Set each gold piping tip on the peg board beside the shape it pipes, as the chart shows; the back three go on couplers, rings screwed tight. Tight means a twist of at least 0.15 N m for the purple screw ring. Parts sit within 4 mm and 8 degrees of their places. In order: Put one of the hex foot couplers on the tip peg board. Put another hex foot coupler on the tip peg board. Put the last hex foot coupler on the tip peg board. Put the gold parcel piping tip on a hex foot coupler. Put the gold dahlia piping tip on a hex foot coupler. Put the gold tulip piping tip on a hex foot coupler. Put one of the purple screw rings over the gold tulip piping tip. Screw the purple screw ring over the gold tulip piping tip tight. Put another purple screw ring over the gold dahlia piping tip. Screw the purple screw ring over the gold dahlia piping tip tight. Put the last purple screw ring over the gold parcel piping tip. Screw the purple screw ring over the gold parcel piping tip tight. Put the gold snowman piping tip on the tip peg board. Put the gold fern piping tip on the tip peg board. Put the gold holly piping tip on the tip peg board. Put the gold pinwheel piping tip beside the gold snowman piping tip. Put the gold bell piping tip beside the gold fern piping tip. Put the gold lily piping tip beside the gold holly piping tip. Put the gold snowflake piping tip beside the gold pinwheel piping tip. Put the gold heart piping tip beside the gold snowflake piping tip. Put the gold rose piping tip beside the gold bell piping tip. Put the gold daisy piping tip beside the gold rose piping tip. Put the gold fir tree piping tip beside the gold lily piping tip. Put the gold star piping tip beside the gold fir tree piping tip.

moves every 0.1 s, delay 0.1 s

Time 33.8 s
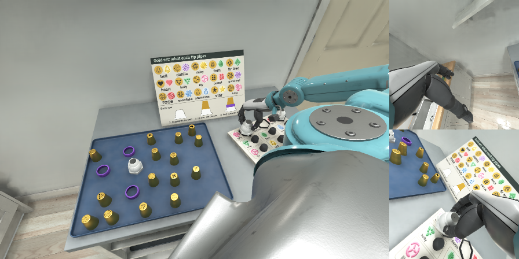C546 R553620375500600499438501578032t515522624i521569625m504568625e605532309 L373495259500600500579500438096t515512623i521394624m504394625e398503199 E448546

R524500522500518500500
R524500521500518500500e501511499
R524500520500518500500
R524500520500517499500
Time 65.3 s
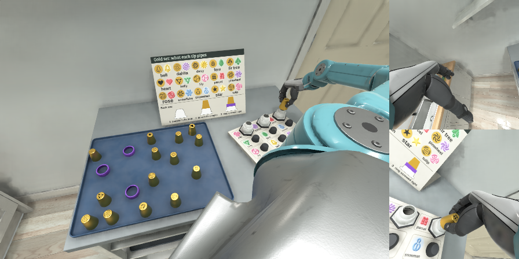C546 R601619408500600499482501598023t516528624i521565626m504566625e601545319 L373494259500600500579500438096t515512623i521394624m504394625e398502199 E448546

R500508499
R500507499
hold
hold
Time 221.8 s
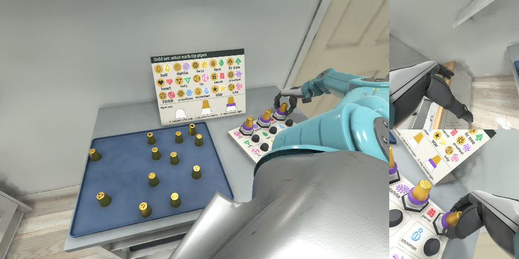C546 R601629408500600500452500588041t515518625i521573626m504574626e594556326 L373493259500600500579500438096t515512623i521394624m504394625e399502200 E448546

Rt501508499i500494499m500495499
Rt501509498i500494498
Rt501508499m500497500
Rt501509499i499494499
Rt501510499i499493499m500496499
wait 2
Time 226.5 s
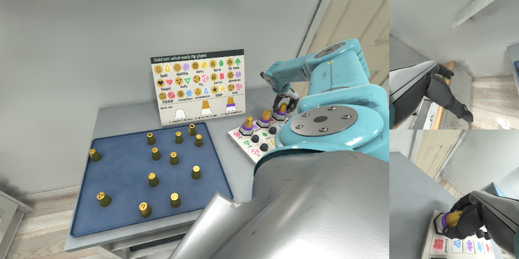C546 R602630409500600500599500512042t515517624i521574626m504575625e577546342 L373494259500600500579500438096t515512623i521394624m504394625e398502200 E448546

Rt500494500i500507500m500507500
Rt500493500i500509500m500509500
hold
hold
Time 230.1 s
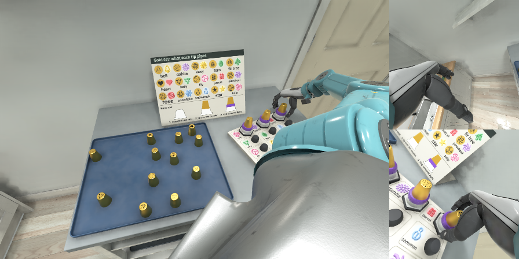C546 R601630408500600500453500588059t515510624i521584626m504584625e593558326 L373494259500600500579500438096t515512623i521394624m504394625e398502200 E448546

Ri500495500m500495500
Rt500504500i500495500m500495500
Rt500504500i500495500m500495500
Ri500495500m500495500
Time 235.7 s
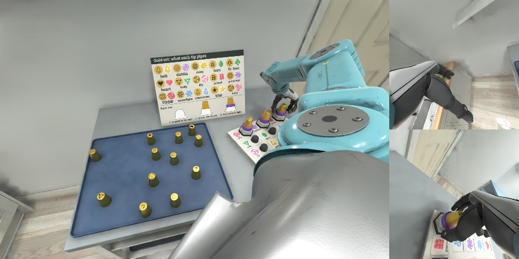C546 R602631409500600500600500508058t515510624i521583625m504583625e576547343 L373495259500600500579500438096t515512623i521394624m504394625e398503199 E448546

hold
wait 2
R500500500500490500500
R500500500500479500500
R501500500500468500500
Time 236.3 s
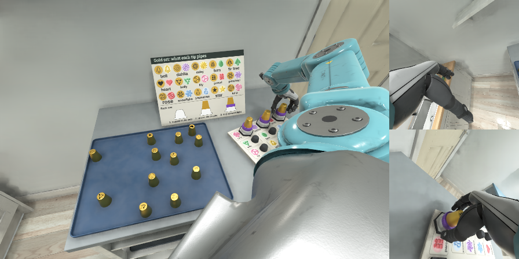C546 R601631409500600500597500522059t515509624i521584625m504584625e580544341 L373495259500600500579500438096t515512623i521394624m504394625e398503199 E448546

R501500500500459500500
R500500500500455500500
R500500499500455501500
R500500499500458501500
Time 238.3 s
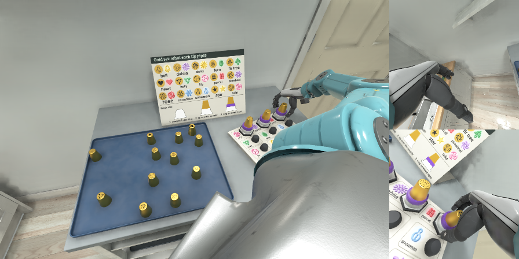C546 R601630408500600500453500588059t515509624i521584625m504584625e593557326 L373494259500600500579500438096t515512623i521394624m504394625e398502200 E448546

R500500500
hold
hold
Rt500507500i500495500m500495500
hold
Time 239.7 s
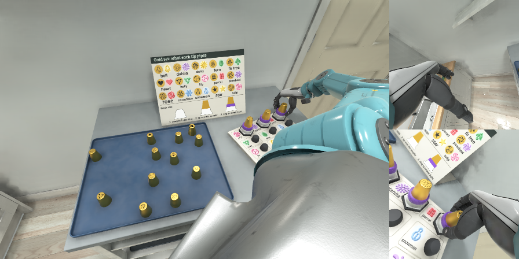C546 R601630408500600500453500588040t515519624i521574625m504574625e593557326 L373494259500600500579500438096t515512623i521394624m504394625e398502200 E448546

Rt501516497i499490498m500495498
Rt501516497i499489498m500494499
Rt501516497m500493499e500504498
R500500500500503500500
R500501500500508500500i500489498e506501492
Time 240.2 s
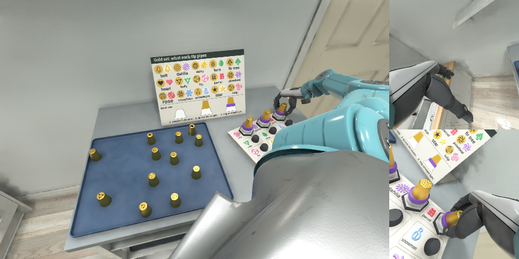C546 R601630408500600500454500589038t515520624i521573625m504573626e594557325 L373494259500600500579500438096t515512623i521394624m504394625e398502200 E448546

R500501500500513500500
R500500500500517500500
R500501501500519500500
R500501501500519500500
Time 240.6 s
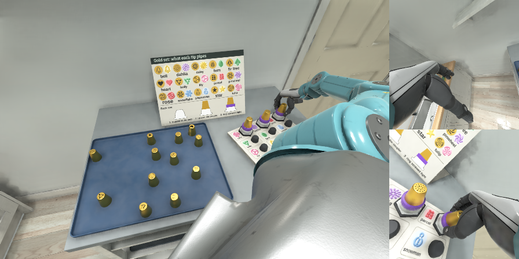C546 R601630409500600500472500596038t515519624i522573625m504573626e596556322 L373495259500600500579500438096t515512623i521394624m504394625e398503200 E448546

R500500500500519500500
R500500500500519500500
R500501500500518500500
R500501500500516500500e487474517
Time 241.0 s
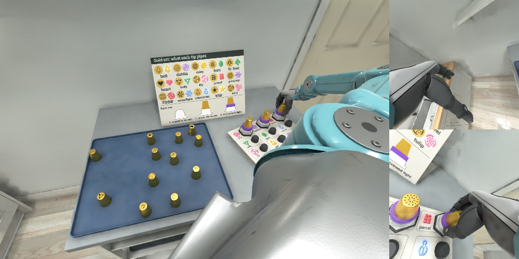C546 R601630409501600500499500600038t515519624i522573625m504573626e597546323 L373495259500600500579500438096t515512623i521394624m504394625e398503199 E448546

R500501500500515500500
R500501500500514500500t501513497i499492498m500495498
R500502500500514501500t501512498i499493499m500496499
R500502500500516501500
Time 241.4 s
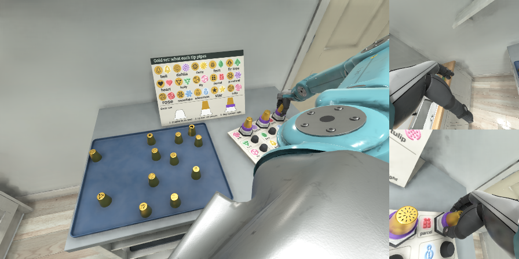C546 R600631409501600500520500598038t514519624i521573625m504573625e592536330 L373495259500600500579500438096t515512623i521394624m504394625e398503199 E448546

R501501500500518500500t502512498m501495499
R501501500500520500500t503514497i500491498
R501501500500520500500t503516497i500490498m501494498
R500501500500520500500
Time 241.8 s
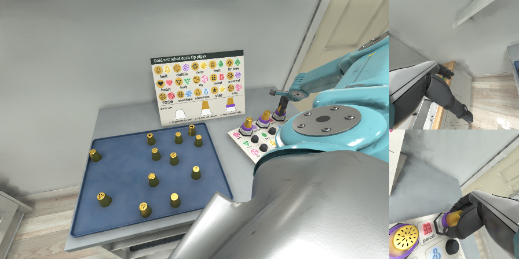C546 R601631409500600500548500588038t515519624i522573625m504573625e591536332 L373495259500600500579500438096t515512623i521394624m504394625e398503199 E448546

R500501500499520500500i499490498
R500501500499520500500
R501501500500519500500
R500501500500519500500
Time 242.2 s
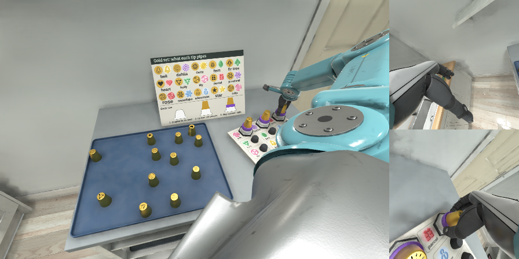C546 R601631409500600500568500573038t515520624i522573625m505573625e589537333 L373495259500600500579500438096t515512623i521394624m504394625e398503199 E448546

R501501500500520500500
R501501500500520500500
R500501500500519500500
R500501500499519500500
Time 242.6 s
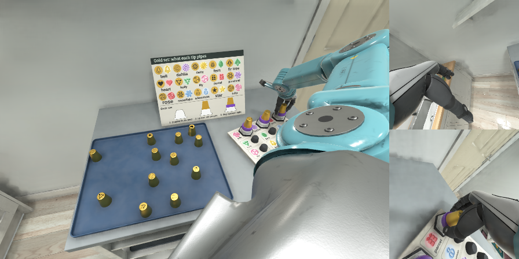C546 R601631409500600500588500548038t515520624i522573625m505573625e585541337 L373495259500600500579500438096t515512623i521394624m504394625e398503199 E448546

R500501500499519500500
R500501500500519500500
R500501500500519500500
R501501500500517500500
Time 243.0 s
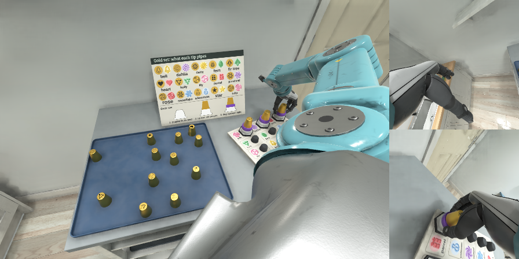C546 R601631409500600500598500521038t515519624i522573625m505573625e579545341 L373495259500600500579500438096t515512623i521394624m504394625e398503199 E448546

R501501500500513500500
R501501500500508499500
hold
R500501500500501500500
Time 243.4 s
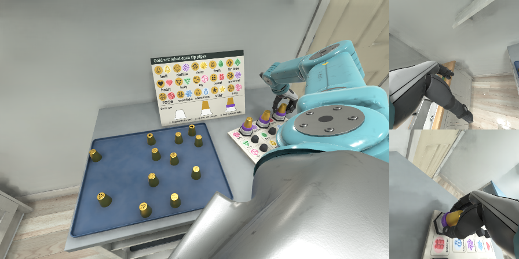C546 R601631409500600500600500508038t515519624i521573625m505573625e576547343 L373495259500600500579500438096t515512623i521394624m504394625e398503200 E448546

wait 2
Rt501508499i500495499m500497499
Rt501500500i500499500m500499500
Rt500499500i500501500m500501500
Rt500499500i500502500m500502500
Rt500498500i500502500m500503500
Rt500498500i500503500m500503500
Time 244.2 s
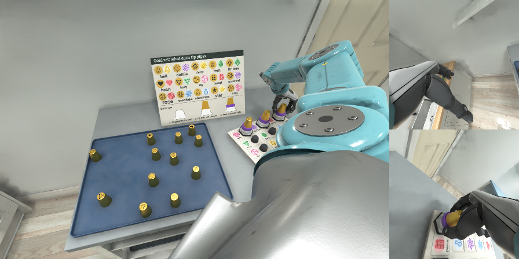C546 R601631409500600500600500508042t515517624i522575625m504575625e576547343 L373495259500600500579500438096t515512623i521394624m504394625e398503199 E448546

R501500500t500492500i500509500m500508500
Rm500508500
Ri499507500
hold
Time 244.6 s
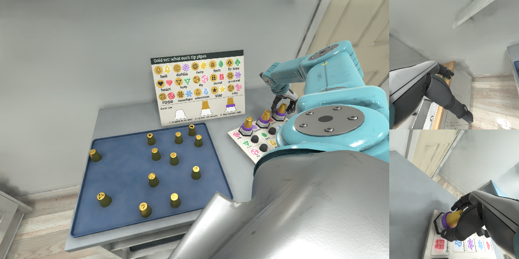C546 R601631409500600500600500508057t515511624i522583625m504583625e576547343 L373495259500600500579500438096t515512623i521394624m504394625e398503199 E448546

hold
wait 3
R500500500500490500500
R499500500500479500500
R500500499500468500500
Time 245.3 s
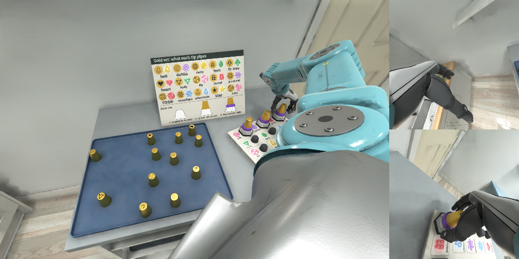C546 R602631409500600500599500513060t515509624i521584625m504584625e577546342 L373495259500600500579500438096t515512623i521394624m504394625e398503199 E448546

R500500499500459500500
R500500500500455500500
R499500500500455501500
R499499500500458501500
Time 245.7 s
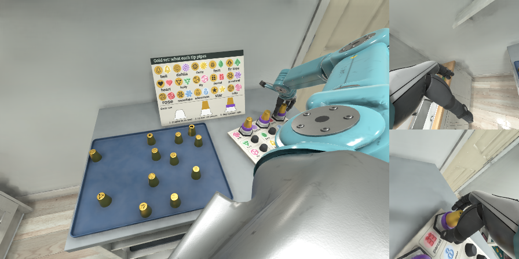C546 R601631409501600500577499563060t515509624i521584625m504584625e586539336 L373495259500600500579500438096t515512623i521394624m504394625e398503199 E448546

R500500499499461501500
R500500499499468501500
R501499501501478500500
R501499501501485499500
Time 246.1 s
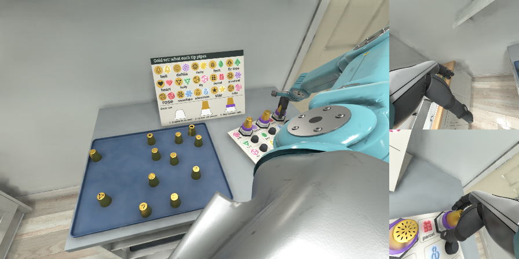C546 R601631409500600499531501595060t515509624i521584625m504584625e589535333 L373495259500600500579500438096t515512623i521394624m504394625e398503199 E448546

R502498501501487499500
R501499500500487500500
R499500499500487501500
R499501499500487500500
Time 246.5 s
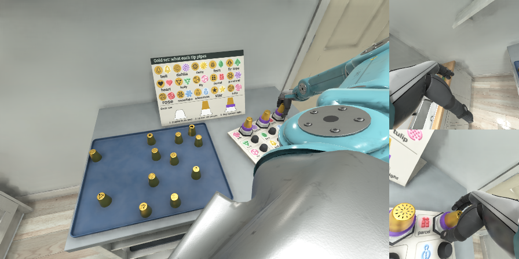C546 R601631409500600500509500600060t515509624i521584625m504584625e594540328 L373495259500600500579500438096t515512623i521394624m504394625e398503199 E448546

R500500500499486500500
R499500500499482500500
R499500500500478500500
R499501501500476500500
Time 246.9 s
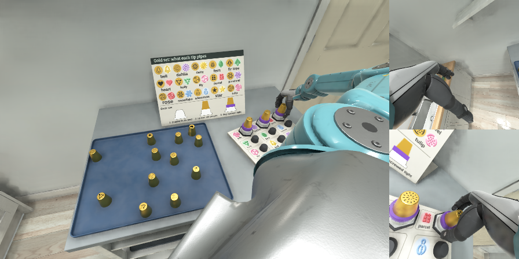C546 R601631409500600499490501599060t515509624i521584625m504584625e597547324 L373495259500600500579500438096t515512623i521394624m504394625e398503199 E448546

R499500501500477500500
R498499500501480500500
R498499498501485500500
R499500498500492500500
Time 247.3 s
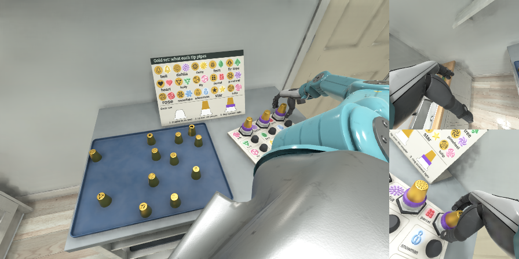C546 R601631409500600500458500591060t515509624i521584625m504584625e594557325 L373495259500600500579500438096t515512623i521394624m504394625e398503199 E448546

R500500500
hold
hold
Rt500503500i500499500m500498500
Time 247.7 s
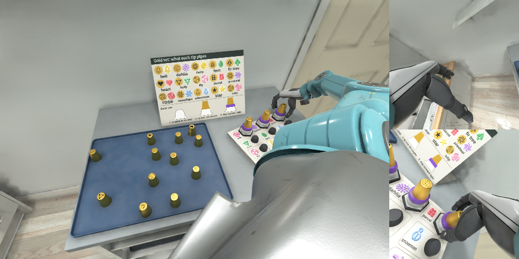C546 R600631409500600500452500588060t515509624i521584625m504584625e592559326 L373495259500600500579500438096t515512623i521394624m504394625e398503199 E448546

Rt500507500i500495500m500495500
hold
Rt500505500i500495500m500495500
Rt500504500i500495500m500495500
Rt500503500i500495500m500495500
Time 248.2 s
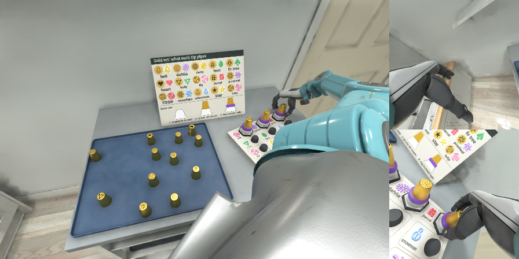C546 R600631409500600500452500588048t515516624i521579625m504578625e592559326 L373495259500600500579500438096t515512623i521394624m504394625e398503199 E448546

Rt500503500i500495500m500495500
Rt500499500i500495500m500495500
Ri500495500m500495500
Rt499500500i500499500m499500500
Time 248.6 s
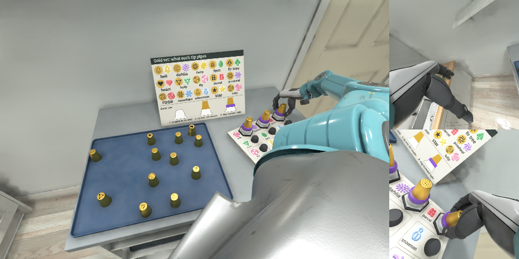C546 R600631409500600500452500588041t515517625i521574626m504574625e592559326 L373495259500600500579500438096t515512623i521394624m504394625e398503199 E448546

Rt500510499i500496499m500499499
Rt501519497i500491498m500496499
Rt502523495i500487497m500493498
Rt501516497i500490498m500494499
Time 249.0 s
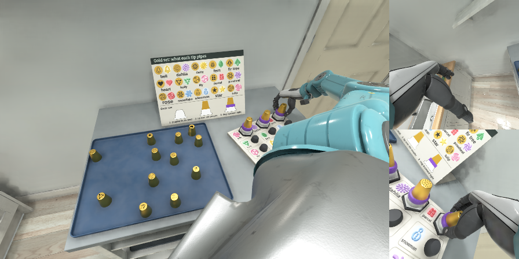C546 R600631409500600500452500588039t515519624i521573625m504573625e592559326 L373495259500600500579500438096t515512623i521394624m504394625e398503199 E448546

Rt501516497i499488498m500492498
hold
hold
hold
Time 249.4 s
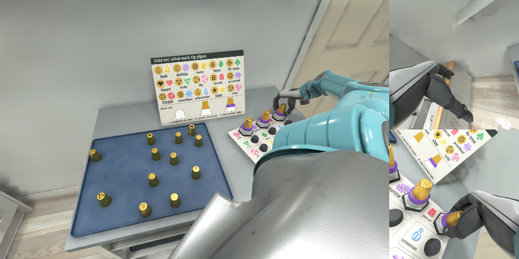C546 R600631409500600500452500588038t515519624i521572626m504573625e592559326 L373495259500600500579500438096t515512623i521394624m504394625e398503199 E448546

R501501500500504500500
R501501500500509500500
R501501500500513500500t501519496
R500501500500516500500t502521495i500487497
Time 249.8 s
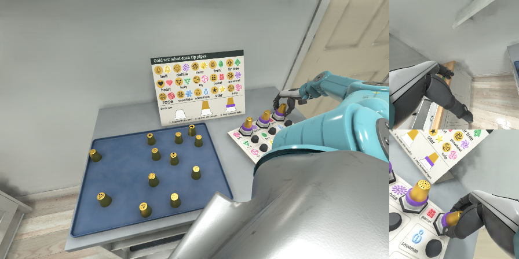C546 R600631409500600500460500592038t515519624i521572626m504572625e594558325 L373495259500600500579500438096t515512623i521394624m504394625e398503200 E448546

R500501500500518500500t502523494i500485496m501491497
R500500500500519500500t502524494
R500500501500519500500
R500500501500518500500t501521495i499487497m500492498
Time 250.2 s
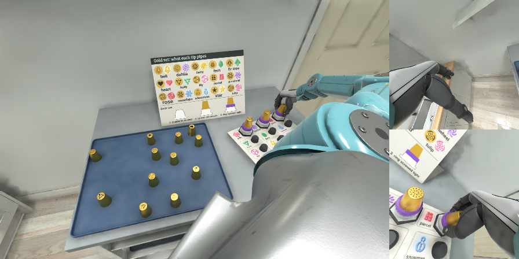C546 R601631409500600500489500599037t515520624i522571625m505572625e597548323 L373495259500600500579500438096t515512623i521394624m504394625e398503199 E448546

R500500500500518500500t501517496i499490497m500493498
R500500500500518500500
R500501500500517500500e487480514
R500501500500516500500i499490498
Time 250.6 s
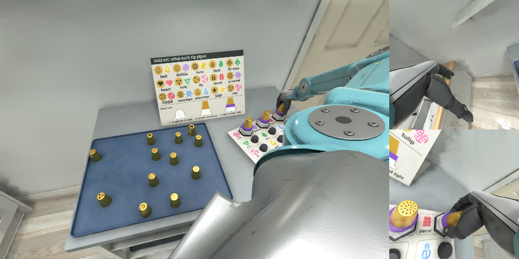C546 R601631409501600500511500599038t515519624i521571625m504572625e594539328 L373495259500600500579500438096t515512623i521394624m504394625e398503199 E448546

R500501499500516500500e489489511
R500501500500517501500
R500501500500518500500t502518497i499489498
R500501500500519500500t503520496i499487497m500492498
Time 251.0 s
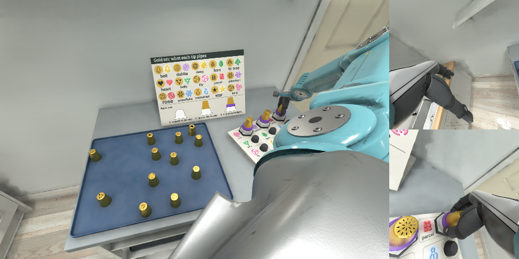C546 R600631409500600500534500594038t515520624i521572625m504573625e590534332 L373494259500600500579500438096t515512623i521394624m504394625e398502200 E448546

R500501500500519500500t503523495i499485497m500491498
R500501500500519500500t503524494i499485496m500490497
R500501500500519500500
R500501500500519500500t503523494i500484496
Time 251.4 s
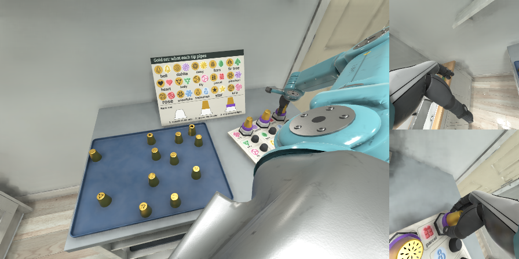C546 R601631409500600500558500582037t515520624i521572625m504573625e589536333 L373494259500600500579500438096t515512623i521394624m504394625e398503200 E448546

R500501499499519500500
R500501499499519500500
R500502499500519500500
R500501499500519500500
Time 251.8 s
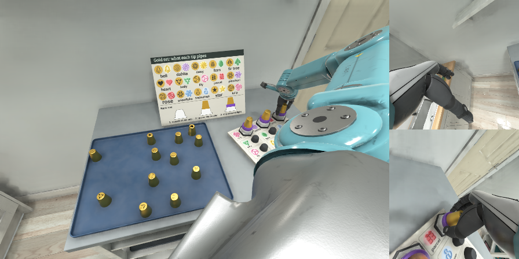C546 R601631409500600500580500560037t514520624i522572625m504573625e586539336 L373494259500600500579500438096t515512623i521394624m504394625e398503200 E448546

R500501499500519500500
R500501499499519500500
R501501500499519500500
R501501500500519501500
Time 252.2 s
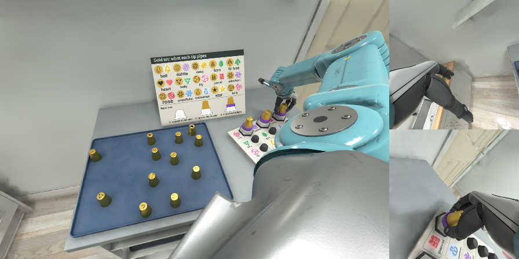C546 R601631409501600500592500540037t513520624i522571625m504574625e583541338 L373494259500600500579500438096t515512623i521394624m504394625e398503199 E448546

R501501499500517500500t507523494
R501501499500514500500
R500501499499510500500t509524494i498486496
hold
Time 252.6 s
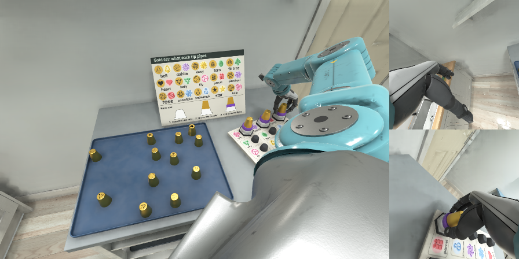C546 R601631410500600500598500519037t510520624i522570625m504574625e578545341 L373494259500600500579500438096t515512623i521394624m504394625e398503199 E448546

hold
Rt512524494
hold
hold
Rt513524494
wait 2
Rt508514498i498492499m500494499
Rt500501500i500499500m500499500
Rt500499500i500501500m500501500
Rt500498500i500501500m500501500
